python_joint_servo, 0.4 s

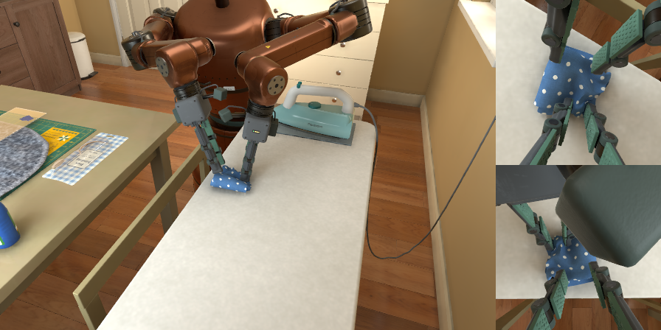R joints 116 10 -55 49 84 -83 -44, 801 240 763, 9 38 -92, 95 26 19, 37. L joints 127 76 -104 94 117 -71 -38, 766 308 724, 5 -17 -98, -97 -26 -1, 22. Torso joints 76. Camera 1494 565 1302, -77 -27 -59, -33 94 0
right.servo_j([2.031, 0.170, -0.962, 0.858, 1.467, -1.444, -0.771])
right.gripper.move(0.037)
left.servo_j([2.223, 1.329, -1.819, 1.637, 2.036, -1.232, -0.658])
left.gripper.move(0.022)
torso.move(0.076)

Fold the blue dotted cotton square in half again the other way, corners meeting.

right.servo_j([2.032, 0.169, -0.962, 0.854, 1.467, -1.444, -0.773])
left.servo_j([2.220, 1.336, -1.820, 1.655, 2.036, -1.226, -0.649])
left.gripper.move(0.030)
